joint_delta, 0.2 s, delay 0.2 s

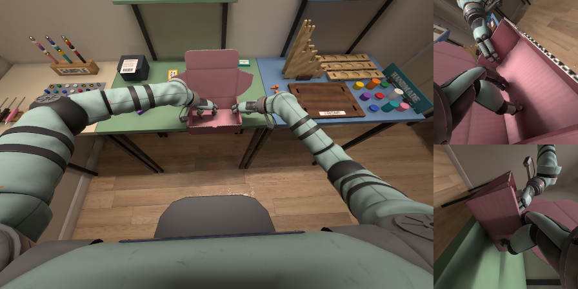R joints 33 35 -25 91 91 -59 -54, 547 -121 27, 45 20 -87, 8 96 26, 3, tips 8 36 100, 18 50 103, 5 53 106. L joints 74 38 -80 82 93 -39 -13, 544 18 19, 17 1 -99, -22 98 -2, 46, tips 18 -10 105, 17 -70 106, 3 -68 105. Torso joints 240. Base. Camera 130 -4 545, 45 -2 -89, -4 -100 1

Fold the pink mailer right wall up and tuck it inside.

R499499500497501500497498t506516493i499489496m500489495 L468518512515349578473498t495500500i500501499m500499501 B500500500
